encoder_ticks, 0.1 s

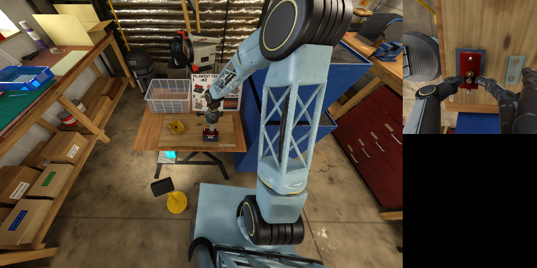R joints -7 32 17 118 -17 32 30, 591 204 124, 0 0 -100, 100 9 0, 26, tips 0 -25 175, 30 114 165, 0 24 178, -30 118 163. Torso joints 480. Camera 12 211 871, 57 6 -82, 11 -99 0
1966,2416,2239,3388,1859,2416,2394,26,0,-25,175,30,114,165,0,24,178,-30,118,163,480

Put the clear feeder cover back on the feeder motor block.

1973,2397,2248,3386,1869,2437,2386,27,0,-26,175,30,124,157,0,25,178,-30,122,159,480
